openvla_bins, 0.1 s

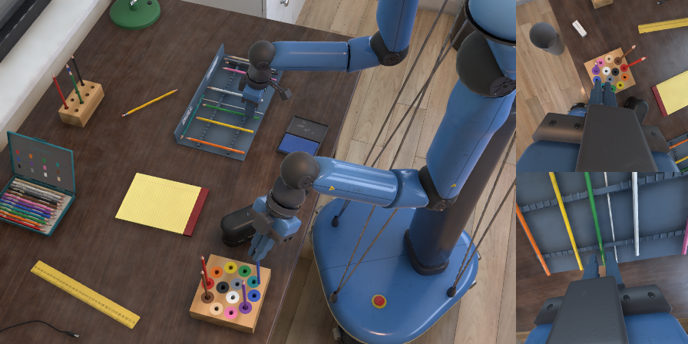R -19 -179 1727, -14 53 84, 33 -77 54, 17. L -1 169 1275, -36 77 53, -65 -61 45, 6. Base. Camera 1357, -2 -58 -82

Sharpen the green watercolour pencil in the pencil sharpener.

128 131 132 128 128 128 46 127 132 129 128 128 128 0 128 128 128
